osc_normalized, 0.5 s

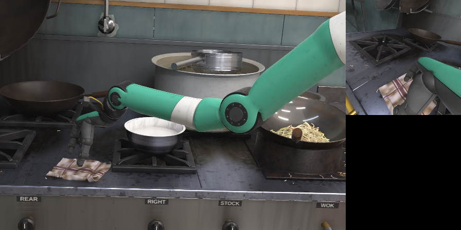R 881 148 867, 13 32 -94, 93 -37 0, 51, tips 21 8 153, 22 106 154, 8 54 93. Camera -270 1067 1442, 62 -73 -29, -75 -66 6

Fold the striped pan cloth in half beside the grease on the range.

[-0.024, 0.026, -0.013, -0.154, 0.055, 0.337, 0.35, 0.000, 0.030, 0.001, 0.000, -0.046, 0.001, 0.000, 0.000, 0.000]
